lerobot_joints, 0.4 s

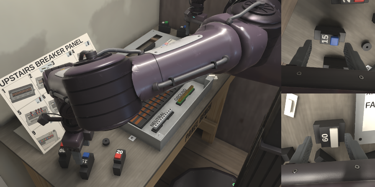R joints 74 87 -100 85 -64 2 10, 362 -554 928, 0 1 -100, 98 -20 0, 60. L joints 94 62 -123 98 -61 -2 -37, 443 352 929, 0 0 -100, 32 -95 0, 60. Torso joints 851. Base. Camera 66 693 1572, 34 -68 -65, -90 -44 -1
{"right_j1.pos": 73.9, "right_j2.pos": 87.0, "right_j3.pos": -100.1, "right_j4.pos": 85.0, "right_j5.pos": -63.6, "right_j6.pos": 2.0, "right_j7.pos": 9.8, "right_grip.pos": 55, "left_j1.pos": 94.5, "left_j2.pos": 62.2, "left_j3.pos": -122.9, "left_j4.pos": 97.7, "left_j5.pos": -60.6, "left_j6.pos": -1.8, "left_j7.pos": -37.0, "left_grip.pos": 54, "t1.pos": 851.0, "forward.pos": 0.0, "left.pos": 0.0, "turn_left.pos": 0.0}

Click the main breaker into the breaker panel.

{"right_j1.pos": 73.1, "right_j2.pos": 86.4, "right_j3.pos": -100.3, "right_j4.pos": 82.1, "right_j5.pos": -62.6, "right_j6.pos": 3.0, "right_j7.pos": 7.9, "right_grip.pos": 55, "left_j1.pos": 94.5, "left_j2.pos": 62.2, "left_j3.pos": -122.9, "left_j4.pos": 97.7, "left_j5.pos": -60.6, "left_j6.pos": -1.8, "left_j7.pos": -37.0, "left_grip.pos": 54, "t1.pos": 851.0, "forward.pos": 0.0, "left.pos": 0.0, "turn_left.pos": 0.0}
